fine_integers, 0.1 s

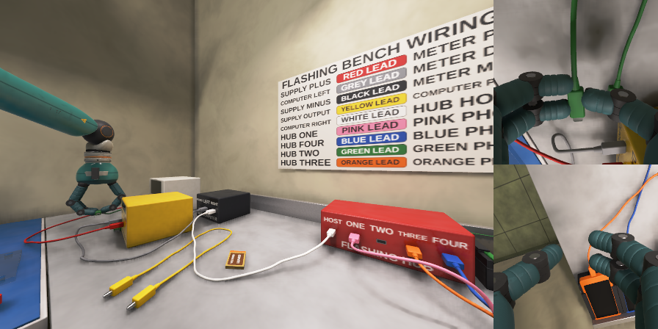R 393 -389 217, -1 0 -100, 32 95 0, 23, tips 0 -20 146, 12 19 147, -12 19 147. L 303 671 46, -1 -3 -100, 93 -37 1, 7, tips 0 13 129, 12 -10 130, -12 -11 131. Base. Head 36 0. Camera 172 53 188, 81 59 0, 59 -81 0
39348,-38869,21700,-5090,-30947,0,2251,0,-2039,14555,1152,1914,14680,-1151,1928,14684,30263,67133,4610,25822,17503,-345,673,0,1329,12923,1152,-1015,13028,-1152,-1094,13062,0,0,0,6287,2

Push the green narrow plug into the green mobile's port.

39377,-38881,21667,-5067,-30942,17,2267,0,-2044,14591,1151,1934,14671,-1151,1905,14690,30199,66974,8321,25115,18003,-1016,0,0,681,12540,1151,-468,12755,-1152,-467,12761,0,15,0,6269,2
